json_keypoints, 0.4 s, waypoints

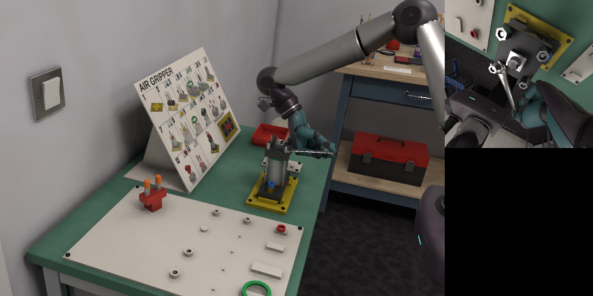R 371 -89 117, -97 23 -11, 12 2 -99, 0, tips 16 38 124, 17 51 126, 7 45 63, -10 43 56, -22 42 51. Base. Camera 344 881 588, 27 -85 -46, -94 -33 6
{"arm": {"points": [487.2, -117.3, 130.5, 370.1, -89.4, 127.1, 372.4, -89.1, 107.2], "thumb": [16.0, 38.0, 124.2], "index": [17.3, 51.1, 125.6], "middle": [6.6, 44.9, 62.6], "ring": [-9.8, 42.8, 56.2], "little": [-21.8, 42.0, 51.0]}, "base": [0.0, 0.0, 0.000]}

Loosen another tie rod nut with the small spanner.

{"arm": {"points": [474.0, -126.1, 141.6, 358.7, -91.5, 138.9, 360.8, -91.8, 119.1], "thumb": [16.5, 51.6, 119.4], "index": [18.9, 38.9, 121.5], "middle": [6.6, 44.9, 62.5], "ring": [-9.9, 42.7, 56.8], "little": [-21.3, 41.3, 51.7]}}
